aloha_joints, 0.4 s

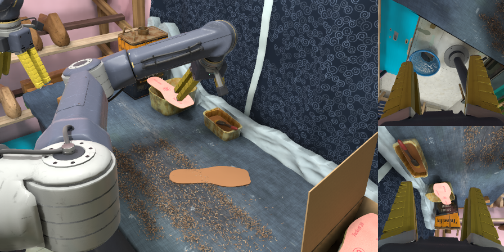R joints 79 -7 74 95 73 136 41, 629 -524 187, 39 7 -92, -18 98 0, 110. L joints 92 11 -79 82 136 -127 89, 621 -15 250, 0 0 -100, -46 -89 0, 110. Camera -284 -319 732, 80 -16 -58, -15 -99 5
[1.613, 0.195, -1.383, 1.428, 2.367, -2.212, 1.549, 1.00, 1.380, -0.128, 1.287, 1.665, 1.279, 2.367, 0.712, 1.00]

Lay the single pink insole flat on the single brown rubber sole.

[1.613, 0.195, -1.383, 1.427, 2.367, -2.211, 1.548, 1.00, 1.263, -0.102, 1.171, 1.448, 1.689, 2.217, 1.040, 1.00]
